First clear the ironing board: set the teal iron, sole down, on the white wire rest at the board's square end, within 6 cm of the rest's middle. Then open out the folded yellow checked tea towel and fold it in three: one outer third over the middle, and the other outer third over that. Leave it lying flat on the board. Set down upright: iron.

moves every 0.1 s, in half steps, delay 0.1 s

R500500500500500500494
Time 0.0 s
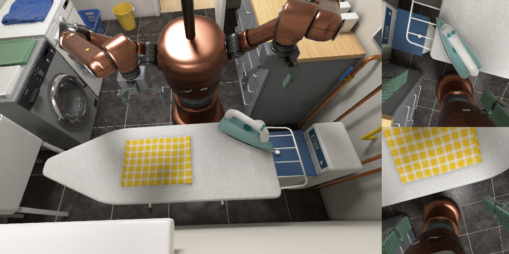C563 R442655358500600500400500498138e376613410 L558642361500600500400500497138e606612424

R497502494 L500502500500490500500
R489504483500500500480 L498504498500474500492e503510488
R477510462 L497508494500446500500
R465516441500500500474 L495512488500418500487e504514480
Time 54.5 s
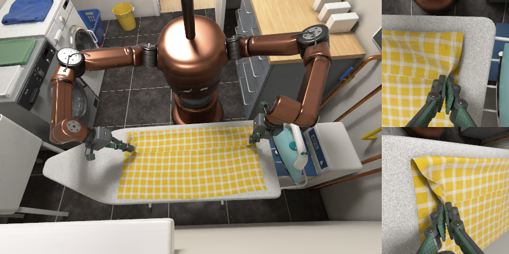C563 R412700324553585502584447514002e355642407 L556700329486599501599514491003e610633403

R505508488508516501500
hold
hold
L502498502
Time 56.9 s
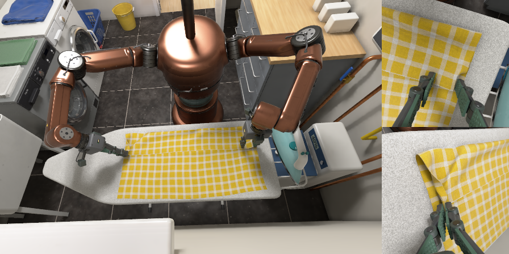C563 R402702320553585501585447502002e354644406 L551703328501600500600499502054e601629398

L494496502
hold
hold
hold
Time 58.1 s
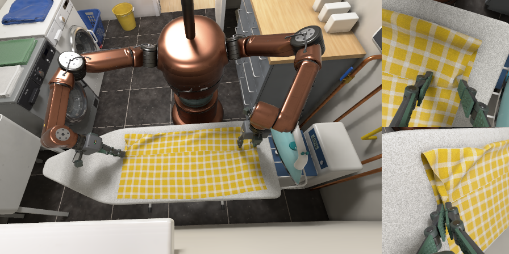C563 R400702320553585501585447502002e354644406 L550703328500600500600500502056e601628398

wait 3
R511502509500498506500 L500482498
R519504516497496514510 L501464492
R523504518496494520507 L499444484
R519502516496492526522 L502436476498500500500
R519504518495490536500 L506446456494500500500
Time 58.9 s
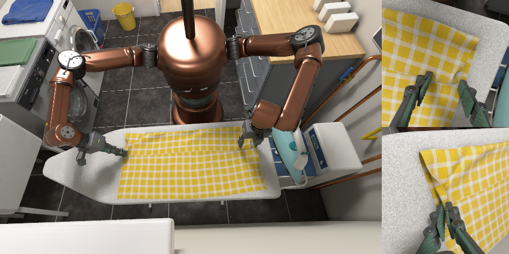C563 R403703322546589501588454505009e355642407 L550697326500600500600500502056e599627397

R522504524494486546531 L511460437492500499500e469494481
R526504530496484554500 L515480421490500499500e466502473
R521504532495482558519 L517492413488500499500e466508469
R506504525498486552500 L516498409486500499500e469514467
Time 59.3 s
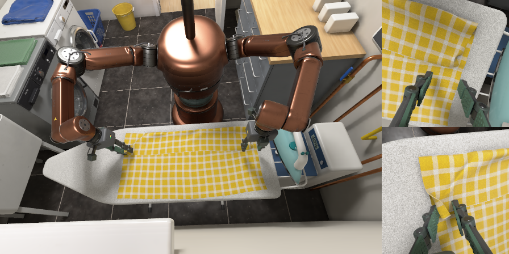C563 R406703325527596501596473512035e357638406 L551691318500600497600500503056e596626395

R487502515499488540490e521482486 L518502409486500499500e469518465
R462500503500492524500 L516502409484500499500
R440502495499496512478 L514504409484500501503
R427498488 L514502409484500501500
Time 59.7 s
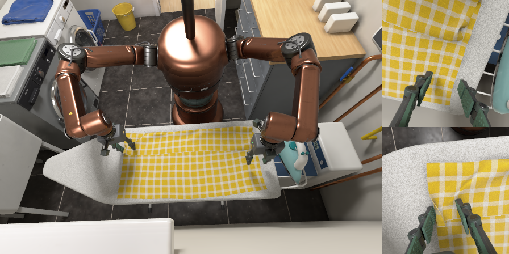C563 R404704328501600500598499520045e361634405 L554691301501599489600500502056e589630387

R431488484500500500488 L515502411486500499500
R457456466498502500500 L515502421486500499500
R491428443494504500503 L511502437
R522430405488510501500 L509502463492500499500
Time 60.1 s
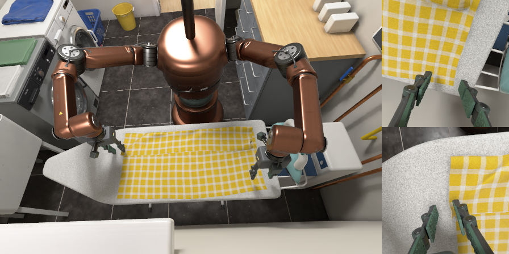C563 R394701324501600499598499519034e361634404 L556692287501598482600500502059e583635381

R542452375482514501513e574482428
R548478353478516500500 L502500494
R551490346476516498511
R549492347474516498500
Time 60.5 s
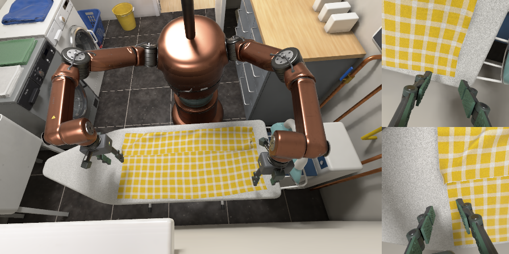C563 R400693304501600490599501512050e374633391 L557692283501598479600500502059e582636380

R546494359476516498505
R537496387480512498500
R527498418484510499500
R516498453
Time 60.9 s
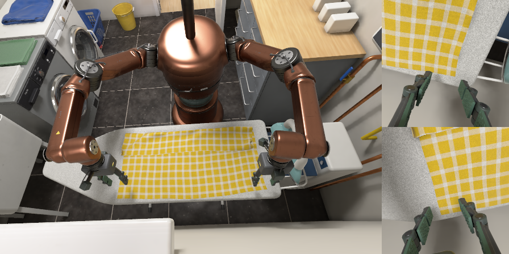C563 R407692282501598480600500504058e387638379 L557692283501598479600500502059e582636380

hold
R503498492
hold
hold
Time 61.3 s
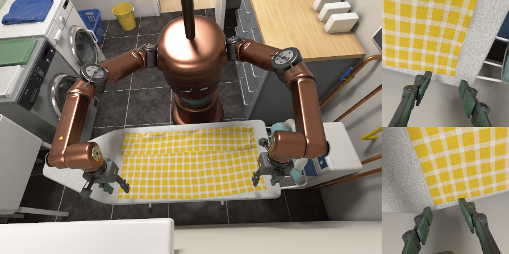C563 R408692278501597476600500502058e388638378 L557692283501598479600500502059e582636380

hold
R497508492496500500500 L498508494500498500500
R495518482494500500500 L497520486500496500500
R494532473494502500500 L498534480
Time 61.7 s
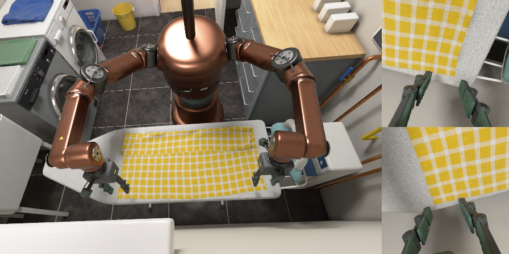C563 R408692278501597476600500502058e388638378 L557692283501598479600500503059e582636380

R494540471494502500500 L498542480500496502500
R496544480 L499544486
R497544490 L500544494
R498542498 L500540498
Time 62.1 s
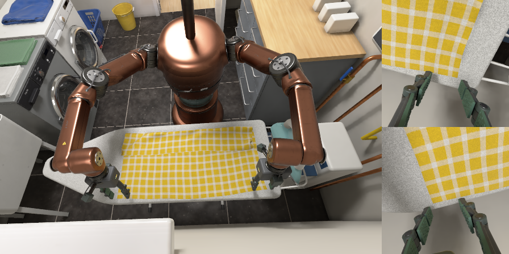C563 R407699273501596473600500501058e388643376 L557699280501598480600500505059e581641377

R500536500 L500536500
R500524502 L500524502
hold
L500502502
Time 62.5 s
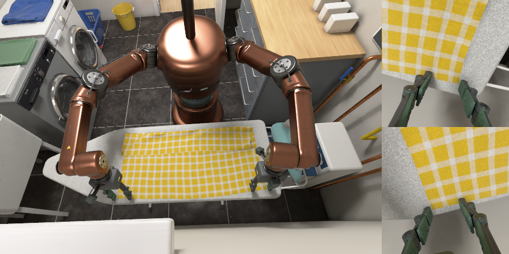C563 R407705273501596472600500501058e386644376 L557705279500598479600501505059e582642377

hold
R500500500
hold
L500500500
R500502500 L500502500
L500504500
R500504500 L500506500
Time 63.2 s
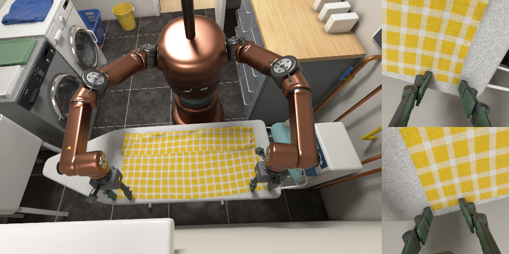C563 R407705273501596472600499501058e386644376 L557705280500598479600501505059e582643377

R502504498500500502490 L498508500500500498489
R508504499 L492506499
R512504499500500502490 L488506499500500498479
R514506499500500502490 L488508499
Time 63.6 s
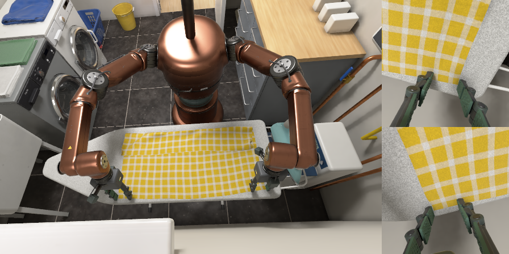C563 R409705273501596472600500502047e387644376 L556705280500598479600501505045e581643376

R514506499500500502490 L488508499500498498490
R516504499500500502490 L488508499500498498490
R514504499500500502490 L486508499500500498490
R516506499500500500490 L484508499500500498490
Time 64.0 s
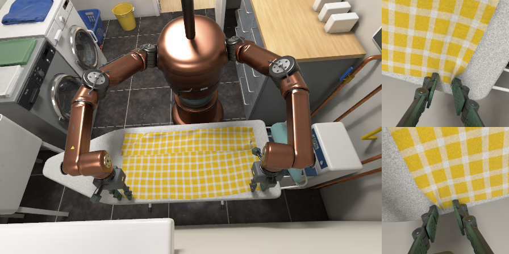C563 R411705273500596472600500502030e388644376 L553705279500598479600501505026e580642376

R516504499500500500490 L486506499502500498490
R516504499500500500490 L486506499502500500490
R514504499500500500490 L486506499500500500491
R512504499500500500492 L492504499500500500494
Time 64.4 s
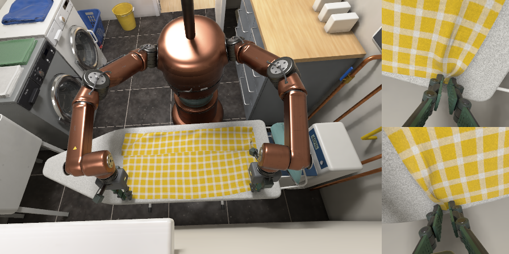C563 R413705273501596472600500501011e389644375 L551705279500598479600501505008e579643375

R508502501500500500495 L496504500
R504504500 L498504500
R504504500 L498506500
R504504498500500500495 L496506500
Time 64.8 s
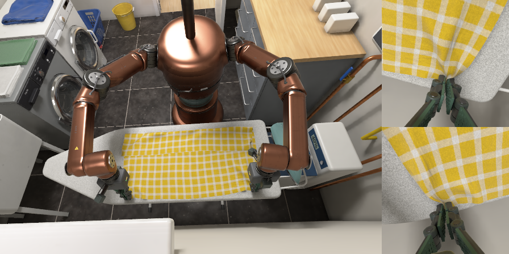C563 R414705273500596472600500501004e389644375 L551705279500598479600501505004e579643375

R506504498
hold
hold
hold
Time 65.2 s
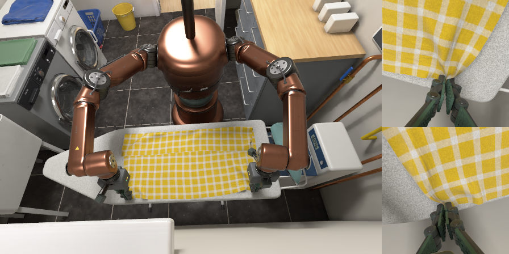C563 R414705273500596472600500501002e389644375 L550705279501598479600501505004e578643375

L500500500
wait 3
L500500500
R502504500
hold
hold
L500500500500500500505
hold
L500500500500500500495
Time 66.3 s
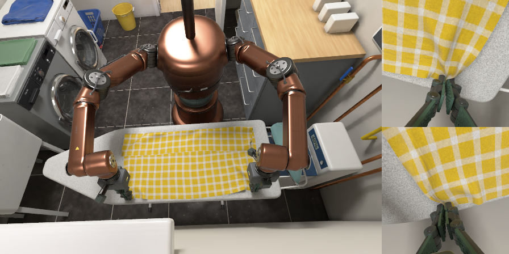C563 R414705273500596472600500501002e389643375 L550705279501598479600501505007e578643375

hold
hold
hold
hold
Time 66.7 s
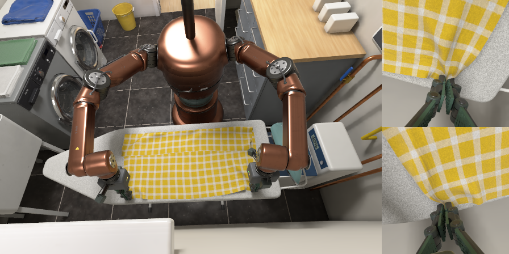C563 R414705273500596472600500501002e389643375 L550705279500598479600501505003e578643375

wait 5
L502502498
hold
hold
L500502500
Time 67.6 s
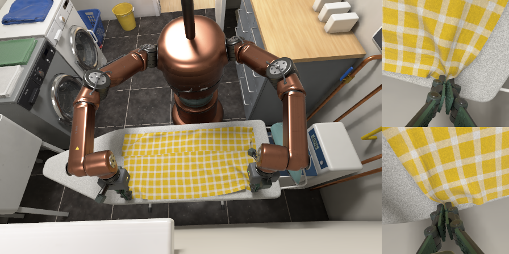C563 R414705273500596472600500501002e389643375 L550705279500598479600501505003e578643375

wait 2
R499488512502484500500 L501490512502516496500
R496472526504464500500 L502476526502534494500
R490444547506438498500 L506448547507560493500
R485422565506416497500 L509424565507582493500
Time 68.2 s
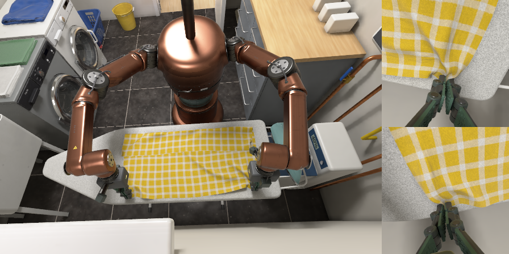C563 R414702276504596474599500517002e386643377 L551703282500598481599498490003e580641377

R483416579504400494500 L508414579509598491500
R485422583500392494500 L507420583507606491500
R489432587495390492500 L503430587507608493500
R491440588491390489500 L503440589504610494500e549472544
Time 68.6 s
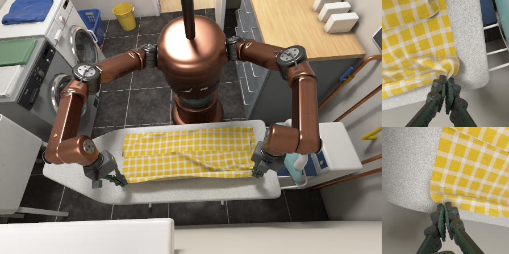C563 R411689289520596482573498568002e376641384 L551689295495599485578494438003e589635384

R492452592485390487500 L501450590504610494500
R492462594481392484500e438512549 L500462592502610496500
R492476596478392480500e435518555 L500476596502610498500
R492486600474394480500 L502486598502612500500
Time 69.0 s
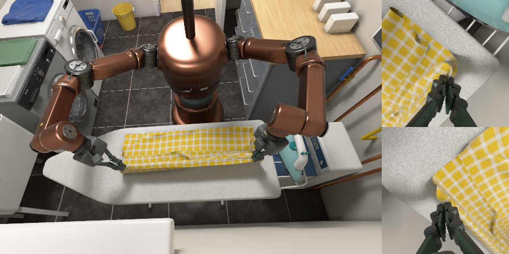C563 R410682304537592490520503598002e366643393 L551682310490599491527494404002e597632392

R494500602470396479500 L502498600500612500500
R494510602463398483500 L502510600500612500500
R494524600459400487500 L500522600496612500500
R494534598453402490500 L500534598494612500500e557522545
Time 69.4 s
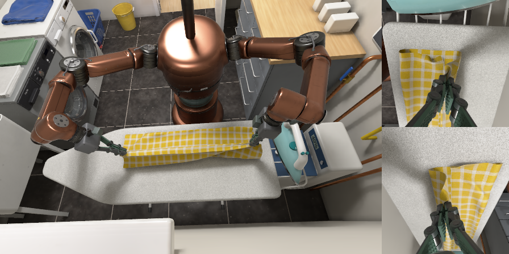C563 R410682318549587497471520594002e357646400 L551682324487599496472493404002e605633397

R496544598450404494500 L500544596490610501500e556524547
R498550596450408498500 L498550592490606501500e552524546
R499550586452416498500 L499552586490596499500
R500550576458426501500 L500552576490586499500
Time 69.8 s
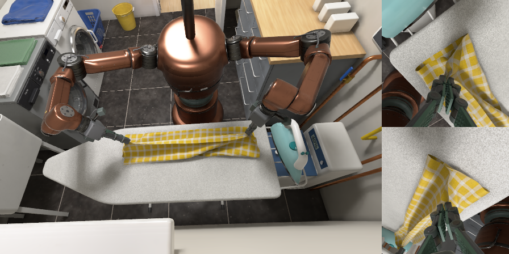C563 R409689334553585500430543557002e347651413 L550689339485599499422488438002e614637405

R498550568460432499500 L498550570490578499500
R499550564464438499500 L499548564492572499500
R499542558468446499500 L497542556492564499500
R500534548474456500500 L498536546494552500500
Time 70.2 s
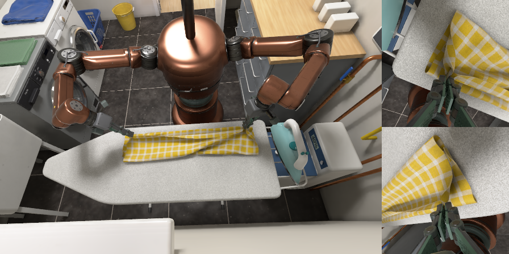C563 R409698345553585501416552517002e342654424 L550697351486599499403486478002e621641411

R501522532482470501500 L500524530496534500500
R501512516
hold
hold
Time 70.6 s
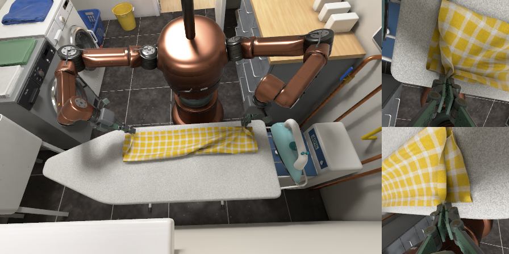C563 R409701350553585501415553497002e340654429 L550701355486599499401486498002e624644414

hold
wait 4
R498492500502502500500 L506488500502498500500
R496482498502504500500 L510478499502496500500
R494476496504506500500 L516468497502494500500e501486512
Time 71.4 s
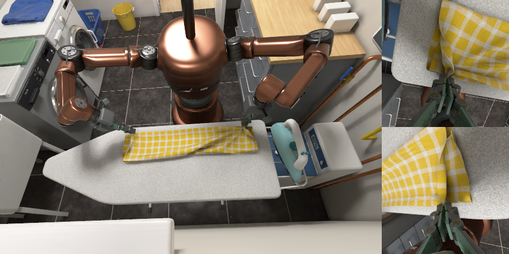C563 R409700350553585501415553499002e340654429 L551700355486599500401486497002e624644414

R494476496504506500500 L520468500500492500500e503490514
R496490500 L518486505e507494517
R498506504502504500500 L513506511
R497520508 L507522515500498500500
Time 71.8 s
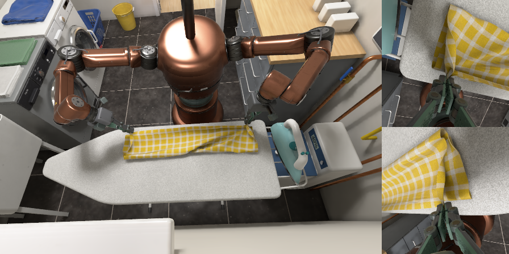C563 R408698349553585501415553502002e341654429 L553697356485599500401485493002e624643417

R497522510 L505526514
R496516506 L503520510
R498508504
hold
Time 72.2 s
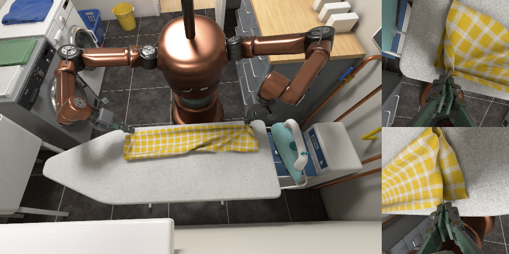C563 R408701350553585501415553503002e340654430 L553700357485599500401485493002e626644418

hold
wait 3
R498504500500502506500 L490506499500498496500
R498508500501502510510 L480510496500498496510
R502508498501504518507 L476512496500496494507
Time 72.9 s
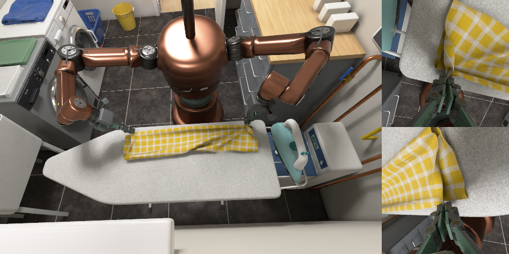C563 R408701350553585501415553503002e340654430 L553700357485599500401485492002e626644418

R504508496502506526522 L483510493501494492522
R515504489503508538500e522480450 L485506487501492490500
R520502480504510548533e534474425 L486504479501490486532
R524500472503510556500 L482504472501488484500
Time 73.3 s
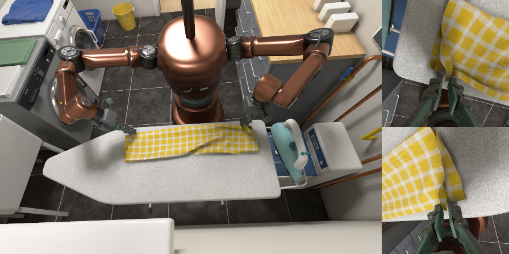C563 R409703349538592501408538507020e343652423 L550702356490599500401490489021e621642412

R523500470501512558521 L484504471501486484520
R508500475500510552500 L498504476501488486500
R489500483499510542494 L515502483499492490490
R462500493 L541502495498496494490
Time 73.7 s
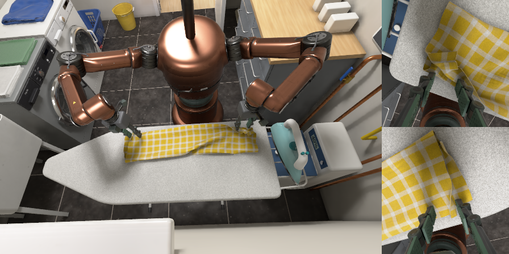C563 R412703345511599500401511512045e349648411 L548703352498600501402498482045e617641406

R442500501499504512481 L560500505498498496490e525504534
R427500508 L573502510500498498490e534506547
R425496510500500502503 L573496512
R441472511 L559472511
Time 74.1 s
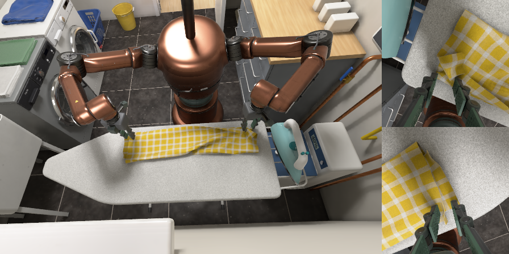C563 R403703345500600500401500515025e348648413 L557703352501600500402501480033e621641412

R465446509500498500525 L537446509500500500519
R502434502 L502434502500502500500
R534440497500496500529 L472442496500504500535
R563464489e532478456 L445464485500508498500
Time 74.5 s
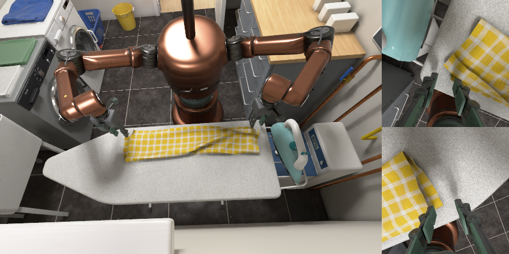C563 R397697346500600499401501514047e347648416 L563697353500600500402500480038e623641415

R582484485500494502528 L429486480500510498539
R592498483500494502500 L422498477500510500500e450482444
R596504482500492500528 L418504475500510500538e448480446
R598506482500492500500 L416506475500510500500
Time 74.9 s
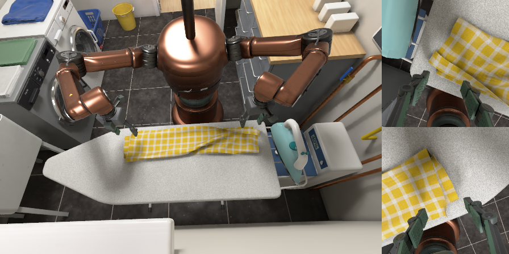C563 R411693343499600500401499511086e355644405 L551693349501600501401501486077e614637405

R598508482500492498528 L416508475500510500537
R598508482500492498500 L416508475500510500500
R598508482500494498525 L418508475498510502533
R594506484500494500500 L422506477498510502500
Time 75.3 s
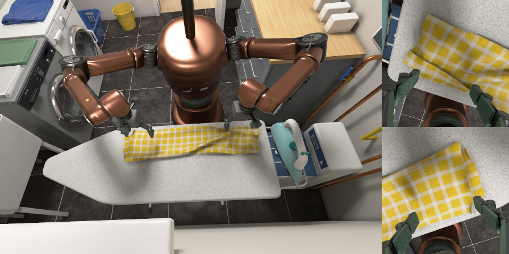C563 R427694340500600500400500507121e363643395 L538694345501600501400502491112e605636396

R586506485500494500513 L427506480498508502521e447494460
R569506488 L443506483500508500500e454494468
R549504492498496498500e530494476 L457504488
R528502496e515496489 L474502494
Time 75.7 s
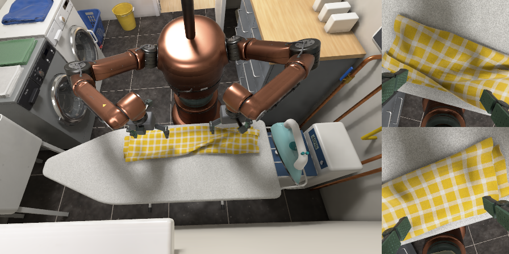C563 R440695338499600500400499504138e371642387 L527695341501600501400501496138e597635390

Re506494498
hold
hold
hold
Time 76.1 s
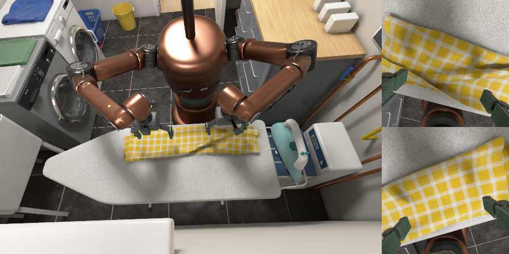C563 R443695337500600500400500503138e372641387 L524696341501600501400501497138e596635389

hold
hold
R495504518500498496500 L508498499500502502494
R487510539501496492500 L518500495500506502480
R474516566501494486500 L533500493500510502500
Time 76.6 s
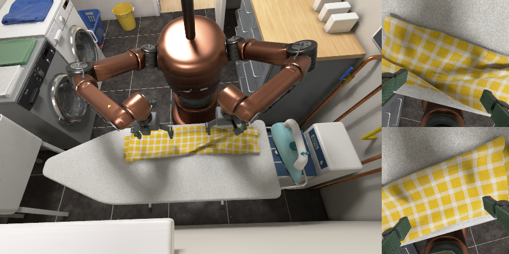C563 R442696338501600500400501502138e370642389 L525695341501600500400501498137e597635389

R469522584501492482500 L545500492500516500467
R472532576501492484500 L555500490500518500500
R479540558501494488500 L561500487498520500466
R489544533 L565502485498522500500e536508525
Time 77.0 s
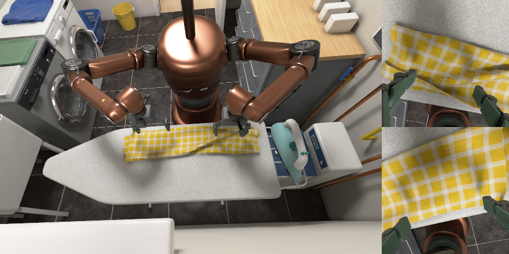C563 R438700350510600500401510498138e358646399 L532695339500600500400500506105e602637392

R495544514 L565502485500522500473
R498536506 L557504491500518500500
R500526502 L545510494500514500490
R500516500 L532520497500510500500
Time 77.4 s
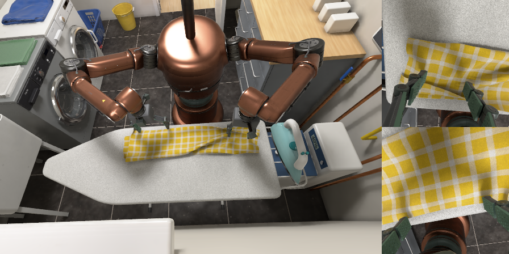C563 R437706353512599500401512497138e356648400 L541696337500600500401500517074e606638395

L524530498500508500500
L514538501
L508540505
L502530504
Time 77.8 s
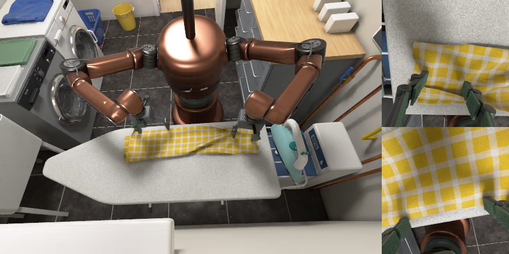C563 R437708353512599501401512497138e356649400 L546700337500600500402500522072e609641396

R500498502
hold
hold
hold
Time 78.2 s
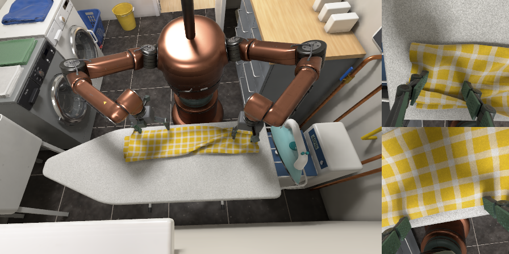C563 R437708353512599501401512497138e356649400 L546704337500600500402500522072e610642396

L501498512
R500502500 L500498522
L501494532
L501490534
L501486536
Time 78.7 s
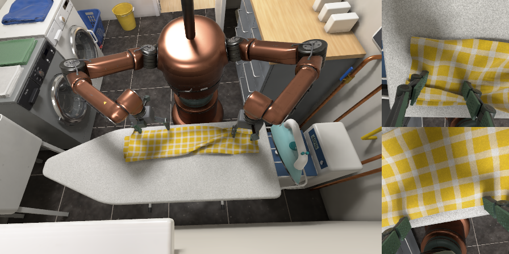C563 R437708353512599501401512497138e356649400 L546704340500600500402500522072e612642399

L501484536e512486523
L500486544
L502490552
L501498562
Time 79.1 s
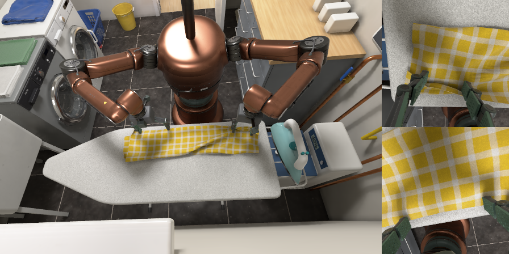C563 R437708353511599501401511497138e356649400 L546702346500600500402500522072e613641401

L501502566
L501492562
L502476554
L501460538
